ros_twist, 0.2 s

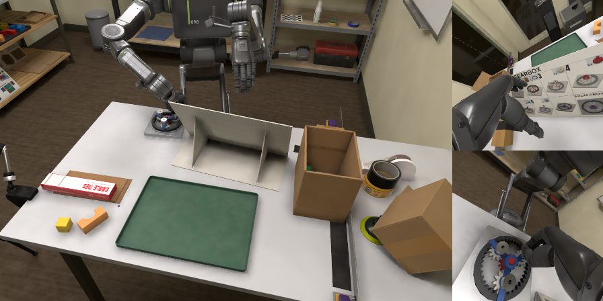R 447 -157 60, -2 0 -100, -90 43 1, 0, tips 28 57 115, 19 55 123, 4 56 124, -13 56 122, -28 57 109. L 621 83 305, 0 0 -100, -100 0 0, 96, tips 15 12 123, 21 -106 124, 4 -106 125, -13 -107 122, -28 -104 102. Base. Camera 1589 -77 871, -73 10 -67, 11 99 2

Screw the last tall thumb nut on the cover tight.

right_twist: {linear: {x: -0.018, y: 0.001, z: -0.006}, angular: {x: -0.01, y: 0.04, z: 0.02}}
right_gripper: {position: 0.000}
right_thumb: {thumb_x: -0.003, thumb_y: 0.009, thumb_z: -0.004}
right_index: {index_x: 0.003, index_y: -0.008, index_z: -0.004}
right_middle: {middle_x: 0.002, middle_y: -0.010, middle_z: -0.003}
right_ring: {ring_x: 0.000, ring_y: -0.006, ring_z: 0.000}
right_little: {little_x: 0.000, little_y: -0.006, little_z: 0.000}
left_twist: {linear: {x: 0.000, y: 0.000, z: 0.000}, angular: {x: 0.00, y: 0.00, z: 0.00}}
left_gripper: {position: 0.096}
left_thumb: {thumb_x: 0.000, thumb_y: 0.000, thumb_z: 0.000}
left_index: {index_x: 0.000, index_y: 0.000, index_z: 0.000}
left_middle: {middle_x: 0.000, middle_y: 0.000, middle_z: 0.000}
left_ring: {ring_x: 0.000, ring_y: 0.000, ring_z: 0.000}
left_little: {little_x: 0.000, little_y: 0.000, little_z: 0.000}
cmd_vel: {linear: {x: 0.000, y: 0.000}, angular: {z: 0.00}}
